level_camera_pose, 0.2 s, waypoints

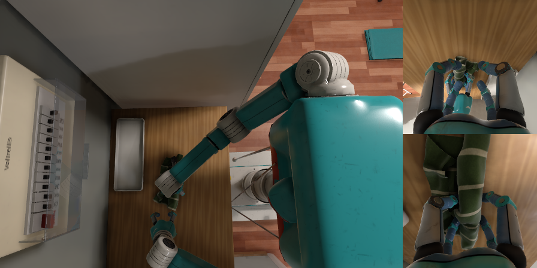R -106 1098 -3, 0 100 0, 66 0 -75, 49, tips 0 -31 124, 33 0 124, 0 32 124, -32 0 123. L -134 1009 -136, -11 95 29, -70 13 -71, 44, tips 0 29 123, 29 0 123, 0 -29 123, -29 0 123. Base. Camera 1111, 0 98 18, 100 0 0
R474774249500600500566500425049t500500500i500500500m500500500r500500500 L466752216489595529430513429044t500500500i500500500m500500500r500500500 B500500500

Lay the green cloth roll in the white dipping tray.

R473775249500600500566500425034t500505499i494500499m500494499r505500499 L466752216488595527430512429044i501500500m500499500r499500500
